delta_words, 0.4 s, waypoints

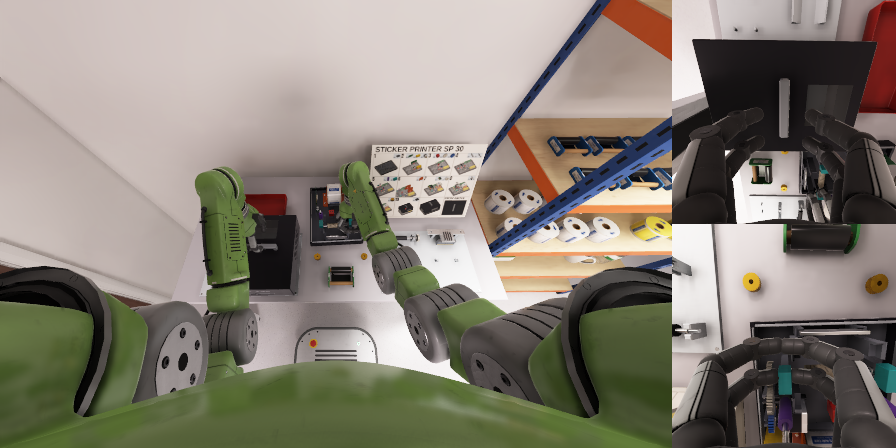R 60 762 414, 2 98 -20, -100 1 -5, 0, tips 19 -7 129, 18 3 129, -18 13 129, -18 -12 129. L -253 636 313, 0 100 0, 0 0 100, 46, tips 18 31 147, 18 -31 146, -18 -31 147, -18 31 146. Base. Head 0 60. Camera 824, 0 87 50, 100 0 0

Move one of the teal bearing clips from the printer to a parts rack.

R up 5 tipaway 0t500513490i500480483m500479486r500521486 L right 0 tipaway 0 open 1t500500500i500499500m500499500r500500500 B500500500
